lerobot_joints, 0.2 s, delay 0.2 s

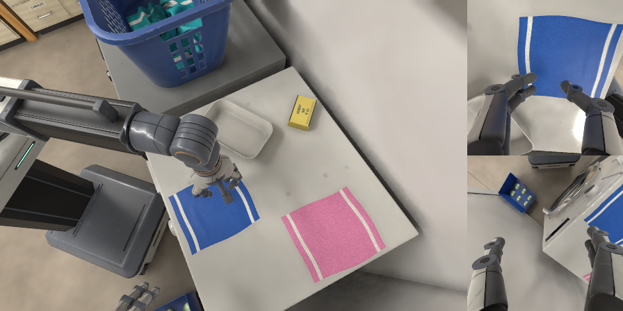R joints -6 104 196 0 -104 -84, 644 -107 1024, 0 0 -100, 0 100 0, 126, tips 0 -75 146, 12 74 147, -12 74 147. L joints 5 94 197 3 -90 42, 681 208 915, 7 -5 -100, -69 -73 -1, 38, tips 0 33 146, 12 -22 147, -12 -22 147. Torso joints 607. Camera 801 94 1508, -18 32 -93, 94 33 -7
{"right_j1.pos": -6.1, "right_j2.pos": 104.4, "right_j3.pos": 196.1, "right_j4.pos": 0.0, "right_j5.pos": -104.4, "right_j6.pos": -84.0, "right_grip.pos": 100, "right_thumb_x.pos": 0.0, "right_thumb_y.pos": -74.9, "right_thumb_z.pos": 145.6, "right_index_x.pos": 11.5, "right_index_y.pos": 73.6, "right_index_z.pos": 146.7, "right_middle_x.pos": -11.5, "right_middle_y.pos": 73.6, "right_middle_z.pos": 146.7, "left_j1.pos": 4.6, "left_j2.pos": 94.0, "left_j3.pos": 197.1, "left_j4.pos": 3.1, "left_j5.pos": -90.3, "left_j6.pos": 42.2, "left_grip.pos": 30, "left_thumb_x.pos": 0.0, "left_thumb_y.pos": 33.3, "left_thumb_z.pos": 145.7, "left_index_x.pos": 11.5, "left_index_y.pos": -21.6, "left_index_z.pos": 146.7, "left_middle_x.pos": -11.5, "left_middle_y.pos": -21.8, "left_middle_z.pos": 146.7, "t1.pos": 606.5}

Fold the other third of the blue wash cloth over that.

{"right_j1.pos": -6.1, "right_j2.pos": 104.4, "right_j3.pos": 196.1, "right_j4.pos": 0.0, "right_j5.pos": -104.4, "right_j6.pos": -84.0, "right_grip.pos": 100, "right_thumb_x.pos": 0.0, "right_thumb_y.pos": -74.9, "right_thumb_z.pos": 145.6, "right_index_x.pos": 11.5, "right_index_y.pos": 73.6, "right_index_z.pos": 146.8, "right_middle_x.pos": -11.5, "right_middle_y.pos": 73.6, "right_middle_z.pos": 146.8, "left_j1.pos": 4.0, "left_j2.pos": 93.5, "left_j3.pos": 236.0, "left_j4.pos": 0.4, "left_j5.pos": -92.3, "left_j6.pos": 42.4, "left_grip.pos": 12, "left_thumb_x.pos": 0.0, "left_thumb_y.pos": 20.1, "left_thumb_z.pos": 144.2, "left_index_x.pos": 11.5, "left_index_y.pos": -14.7, "left_index_z.pos": 145.1, "left_middle_x.pos": -11.5, "left_middle_y.pos": -14.4, "left_middle_z.pos": 145.1, "t1.pos": 606.5}
